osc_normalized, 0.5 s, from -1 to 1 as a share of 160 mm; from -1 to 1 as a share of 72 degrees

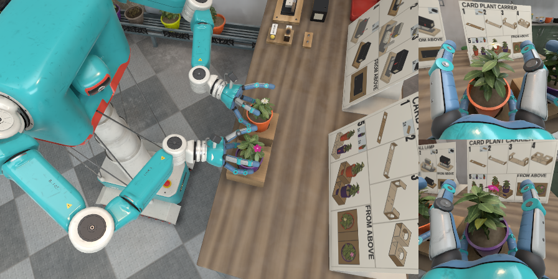R 608 -107 129, 96 24 -14, 6 -68 -73, 115, tips 0 -73 123, 73 0 123, 0 55 125, -61 0 125. L 609 44 133, 96 -25 -11, -9 -69 72, 116, tips 0 72 123, 73 0 123, 0 -57 125, -59 0 125. Base. Camera 647 -459 883, -19 43 -88, 96 26 -8

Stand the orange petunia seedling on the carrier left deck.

[-0.004, 0.000, -0.021, 0.000, 0.000, 0.000, -0.59, 0.000, 0.000, 0.000, 0.000, 0.000, 0.000, 0.000, 0.000, 0.000, 0.000, 0.000, 0.000, 0.002, -0.001, -0.018, 0.000, 0.000, 0.000, -0.61, 0.000, 0.000, 0.000, 0.000, 0.000, 0.000, 0.000, 0.000, 0.000, 0.000, 0.000, 0.000, 0.000, 0.000, 0.000]
